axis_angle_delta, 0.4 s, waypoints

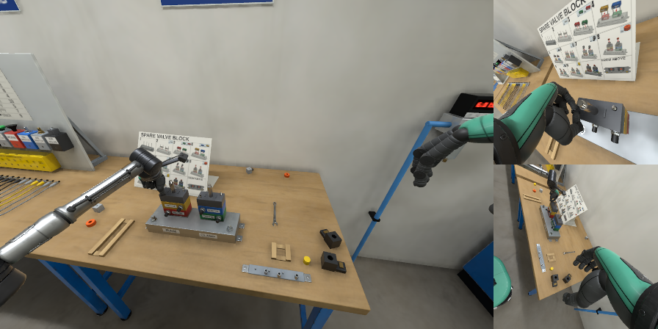R 268 -331 445, -1 0 -100, 87 50 -1, 62, tips 15 8 124, 21 85 125, 4 85 125, -13 85 122, -28 88 109. L 658 249 164, 0 0 -100, -90 -44 0, 0, tips 18 -36 106, 19 -57 108, 6 -43 68, -10 -40 60, -21 -40 55. Base. Camera 114 -11 602, 85 -10 -52, -11 -99 1

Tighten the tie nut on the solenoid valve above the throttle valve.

right position: 0.0 0.0 0.0; rotation: -0.92 0.38 -0.10 0.1; gripper: 6.2; thumb: 0.0 0.0 0.0; index: 0.0 0.0 0.0; middle: 0.0 0.0 0.0; ring: 0.0 0.0 0.0
left position: 0.1 0.1 -0.2; rotation: 0.00 0.00 -1.00 42.7; thumb: 0.1 -1.0 -0.5; index: 0.3 1.1 -0.6; middle: 0.0 0.0 -0.4; ring: 0.0 -0.1 -0.3; little: 0.0 0.0 -0.2
base: 0.0 0.0 0.0
